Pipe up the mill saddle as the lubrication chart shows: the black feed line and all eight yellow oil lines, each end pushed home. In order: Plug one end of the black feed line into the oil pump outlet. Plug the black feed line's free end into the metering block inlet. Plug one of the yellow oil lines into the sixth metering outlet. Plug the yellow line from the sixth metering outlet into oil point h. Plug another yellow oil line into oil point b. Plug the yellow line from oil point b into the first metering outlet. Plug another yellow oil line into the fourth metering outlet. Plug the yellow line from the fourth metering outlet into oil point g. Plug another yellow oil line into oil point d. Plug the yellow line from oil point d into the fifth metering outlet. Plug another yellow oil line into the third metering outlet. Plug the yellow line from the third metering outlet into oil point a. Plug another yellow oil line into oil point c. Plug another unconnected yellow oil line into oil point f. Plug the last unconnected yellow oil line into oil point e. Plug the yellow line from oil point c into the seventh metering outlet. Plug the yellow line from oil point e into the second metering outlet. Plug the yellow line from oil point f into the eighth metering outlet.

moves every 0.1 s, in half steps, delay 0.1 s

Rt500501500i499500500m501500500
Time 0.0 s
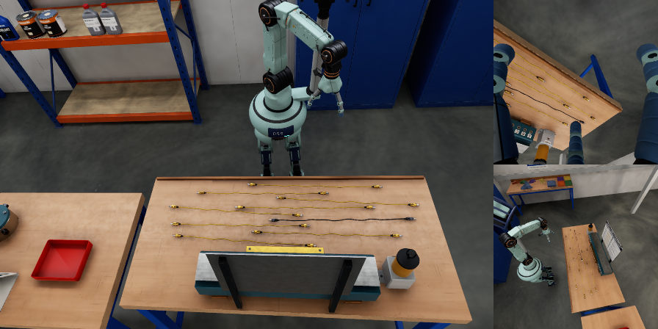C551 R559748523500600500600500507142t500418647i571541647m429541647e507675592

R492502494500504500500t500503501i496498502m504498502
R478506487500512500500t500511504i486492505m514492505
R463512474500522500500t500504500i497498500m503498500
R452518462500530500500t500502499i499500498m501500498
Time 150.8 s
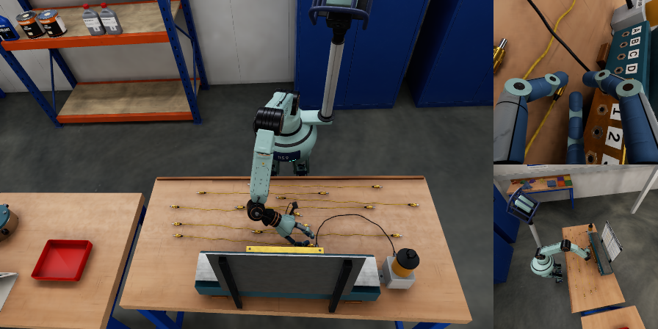C551 R528818400581553476501457410021t500481646i516509647m484509646e495723476

R500528483
R500518489
R501508496
hold
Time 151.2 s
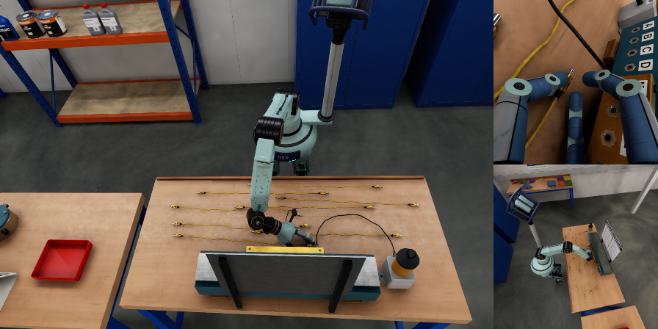C551 R528824397582553478503457410021t500481646i516509647m484509646e495731472

hold
hold
R499508503500494500500
R498516505500490500500
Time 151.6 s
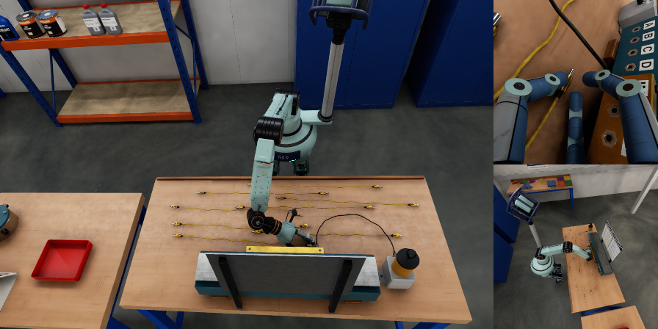C551 R528824397582553478504457410021t500481646i516509647m484509646e495731472

R499516503500492500500
R500512500
Rt500499501
Rt500502501i496498500m503497500
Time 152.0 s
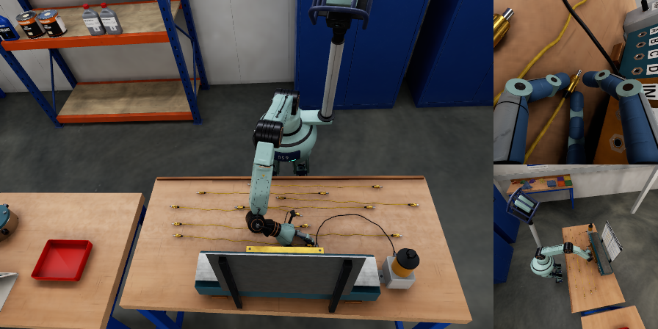C551 R528826398583552482508457410019t500484645i516509647m485510646e494734470

hold
Rt500502502
R502508499t500499500i497498498m501497498
R500512500t500499500i497498498m502496498
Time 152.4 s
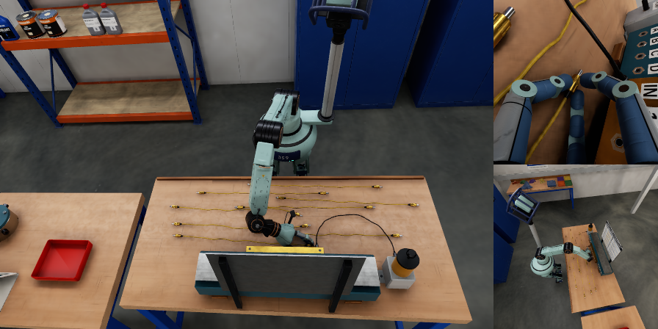C551 R528826398583553482508457410012t500487646i512507647m488510647e494735470

Rt500501500i496497498m504495498
Rt500500501m503494499
Rm502494499
hold
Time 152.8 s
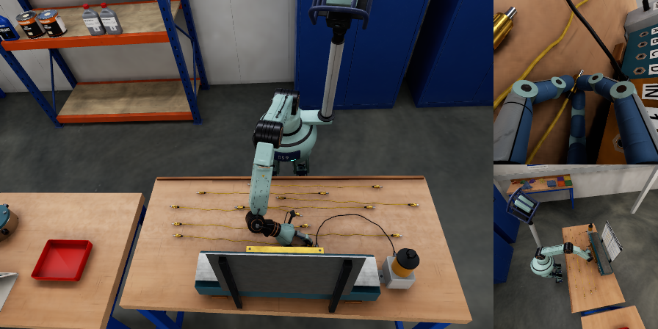C551 R528827398583552482508457410008t500489645i508504644m489511646e494735470

R501508497
R501502497
R501496497
R502492499
R501486504
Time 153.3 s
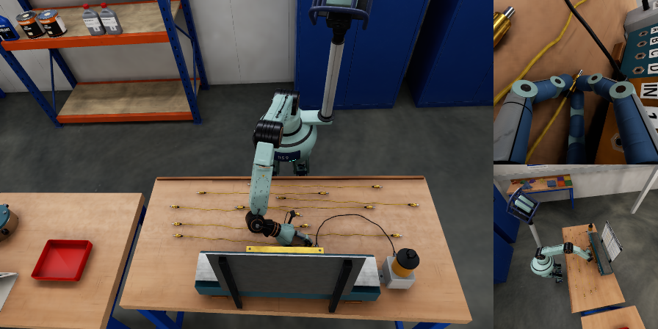C551 R528826398583553482508457410008t500487646i508504644m488509646e494734470

R501482508t500502499
R502482510
Rt500503498
R501498502
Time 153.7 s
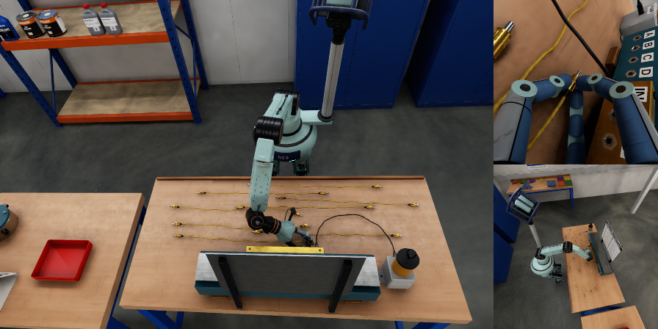C551 R528823400583553482508457410008t500486646i508504644m488508646e494731472

hold
hold
R496490508500504500500t500502500m502498499
R493482515500510500500i501501501
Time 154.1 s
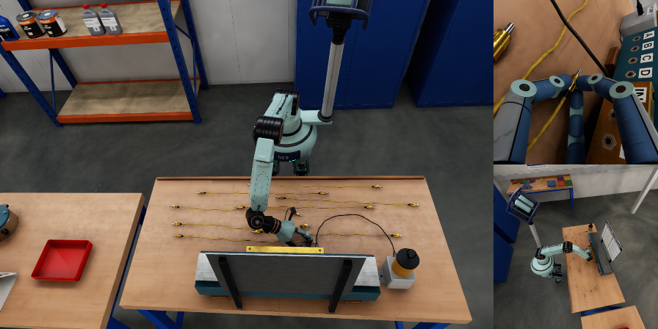C551 R528823400583553482508457410008t500487646i508504644m488508646e495730472

R488470526500516500500
R484464531500520500500t500502499m501498499
R480466533500524500500
R479472529499526498500
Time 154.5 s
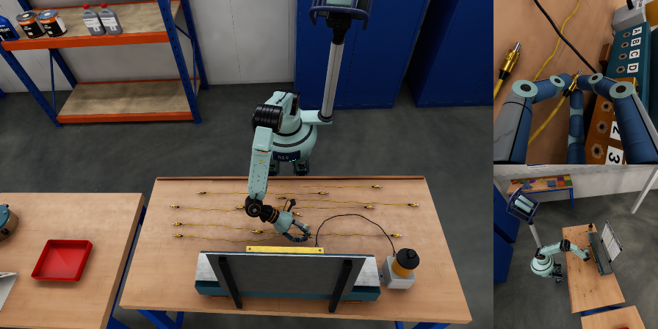C551 R525816405580552471495457410009t500486646i509505645m488508646e494720478

R478478521499528498500
R476482515500528500500
R475482513500528500500
R474484512497530499500t500501500
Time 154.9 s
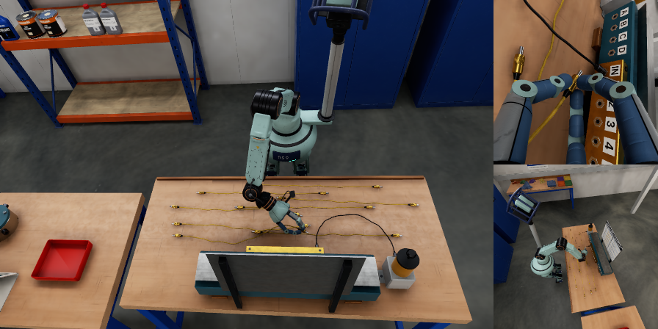C551 R520811409572552454476457413009t500487646i509505645m488508646e494710485

R473484512497532499500m501498500
R474484512500530500500
R474484512500530500500i501501500
R476486511497530499500
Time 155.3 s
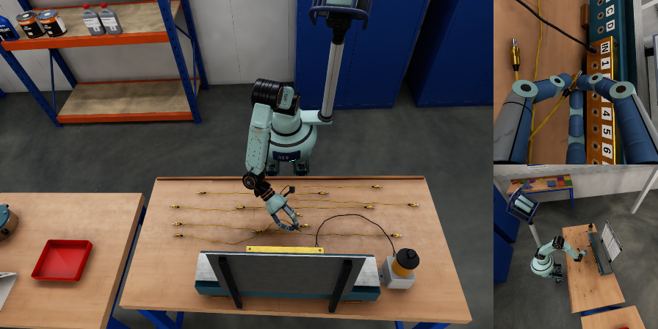C551 R514807411560551438456456422010t500486647i509505645m488508647e495703492

R474486512497530499500
R474484510500530500500
R472488506500530500500
R474494503499530498500
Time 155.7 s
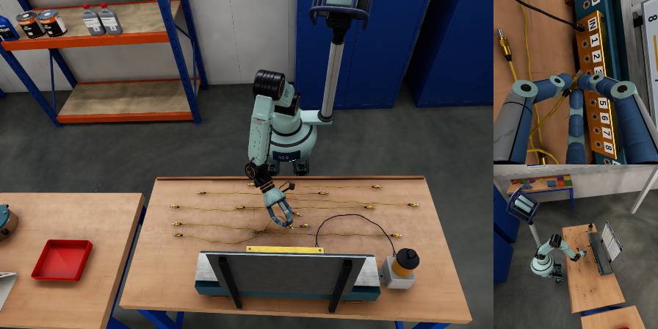C551 R507804413545550425439455434010t500486647i509506645m488508647e497697497

R483498500
R496500499500506500500
hold
R500500500
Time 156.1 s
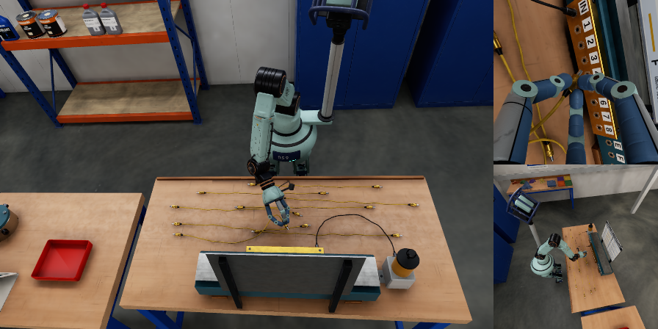C551 R504804413536549421432456441010t500486647i509506645m488508647e498696499

R497500499500502500500
R492502496500508500500
R487506494500514500500
R477508489503522501500
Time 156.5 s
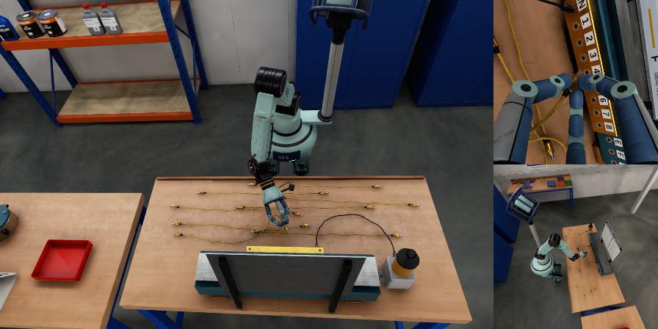C551 R503804413533549419430456444010t500486647i509506645m488508647e499696499

R470510488503528501500
R467512486502532499500
R467512486504532499500
R466514489504534501500
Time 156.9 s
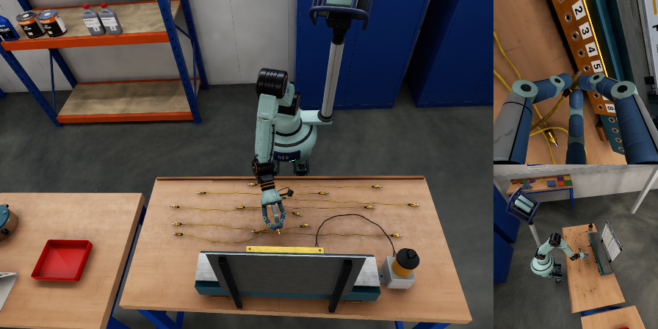C551 R496807410516551415419457459010t500486647i509506645m488508647e500696498

R470514488503532501500
R476516481503528501500
R481516473503522501500
R490516467
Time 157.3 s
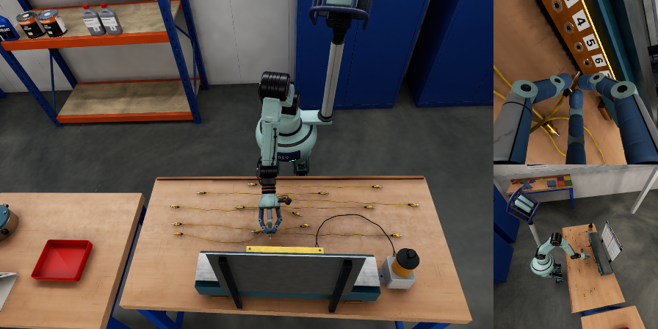C551 R489810406497553415412458477010t500486647i509506645m488508647e502698495

R495516468500504500500i500499500m503499499
R497512475t500500501i502501501m500499500
R500508483t500499500
Rm499500500
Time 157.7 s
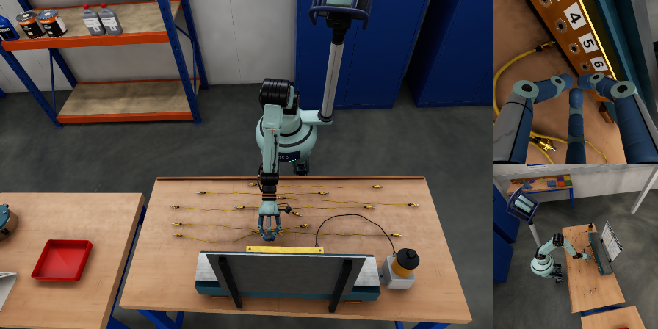C551 R488813400494553415412458480009t500487647i510506646m489506646e503702491

hold
hold
hold
hold
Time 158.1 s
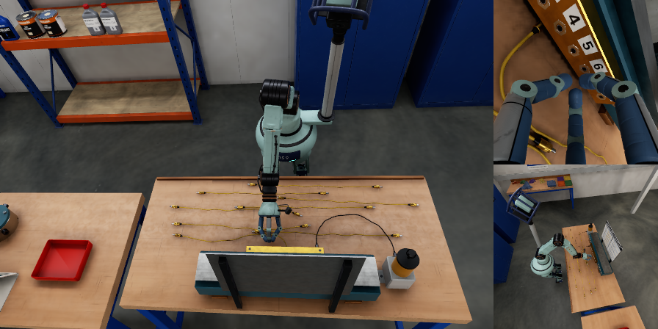C551 R488813400494553415412458480011t500486646i511507646m488506646e503702490

R510502503504498501500t500497500i504502500m497502500
R521502510508496499500
R531506510511494500500
R541510506515492501500
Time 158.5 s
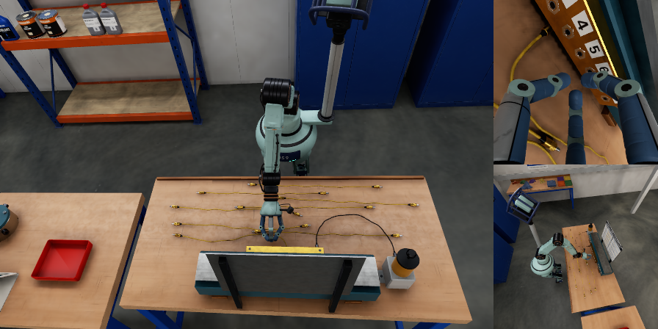C551 R491814401496556418412459476016t500484646i514508646m486508646e503701491

R545514494517492500500
R541518485516492498500
R539522479515492499500
R536524476515494499500
